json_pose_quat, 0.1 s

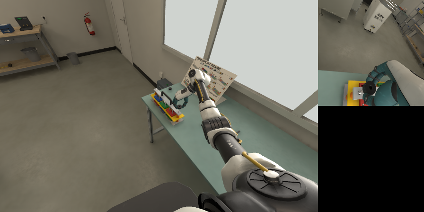R 536 -373 988, -1 1 -100, 34 94 0, 23, tips 16 29 124, 23 68 125, 6 67 125, -10 43 56, -22 42 51. Base. Head -22 45. Camera 68 -36 1558, 65 -26 -71, -37 -93 0
{"arm": {"position": [0.536, -0.373, 0.988], "rotation": [0.006, -0.171, -0.985, -0.002], "gripper": 0.023, "thumb": [0.016, 0.029, 0.124], "index": [0.023, 0.068, 0.125], "middle": [0.006, 0.067, 0.125], "ring": [-0.010, 0.043, 0.056], "little": [-0.022, 0.042, 0.051]}, "base": [0.000, 0.000, 0.000], "head": [-0.383, 0.786]}

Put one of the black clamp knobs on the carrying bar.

{"arm": {"position": [0.536, -0.373, 0.978], "gripper": 0.008, "thumb": [0.018, 0.048, 0.118], "index": [0.023, 0.058, 0.123], "middle": [0.006, 0.058, 0.122]}}
